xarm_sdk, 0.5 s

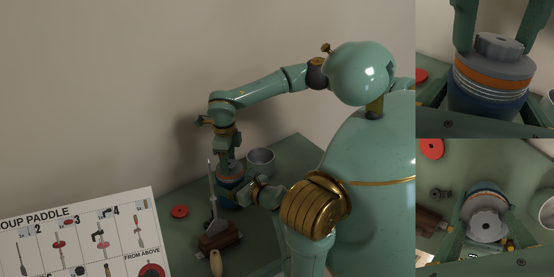R 544 33 148, -1 0 -100, 47 -88 0, 61. L 553 31 77, 99 -2 -15, -2 -100 0, 91. Base. Camera -437 948 1223, 61 -53 -59, -71 -70 -10
right.set_servo_cartesian([543.5, 33.3, 147.8, -179.8, 0.3, 28.1])
right.set_gripper_position(469)
left.set_servo_cartesian([553.3, 31.2, 77.3, -179.9, -81.4, -1.4])
left.set_gripper_position(702)
base.move(0.0, 0.0, 0.0)

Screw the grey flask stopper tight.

right.set_servo_cartesian([542.9, 32.7, 148.5, -179.6, 0.0, 33.3])
right.set_gripper_position(214)
left.set_servo_cartesian([553.1, 31.0, 78.1, -179.9, -81.5, -1.3])
left.set_gripper_position(556)
base.move(0.1, 0.1, 0.0)
